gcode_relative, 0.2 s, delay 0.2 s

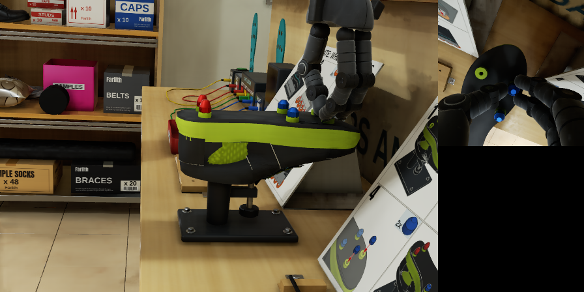R 751 -166 211, 0 1 -100, 38 -93 0, 8, tips 0 -16 177, 15 14 178, -15 15 178. Base. Camera 473 -968 359, 14 96 -26, 99 -13 7

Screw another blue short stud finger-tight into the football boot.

G91 G1 X0.0 Y0.0 Z0.0 A0.0 B0.0 C0.0 S0.0
M100 (thumb) 0.0 4.9 -2.0
M100 (index) 0.0 -2.8 -1.3
M100 (middle) 0.0 -2.9 -1.3
